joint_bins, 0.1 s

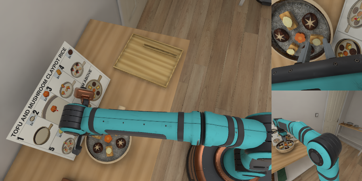R joints -7 14 83 0 83 82, 795 93 99, 0 0 -100, 97 26 0, 33. Camera 528 192 898, 17 -37 -91, -97 -25 -8

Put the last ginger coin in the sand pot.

127 127 125 128 132 130 77
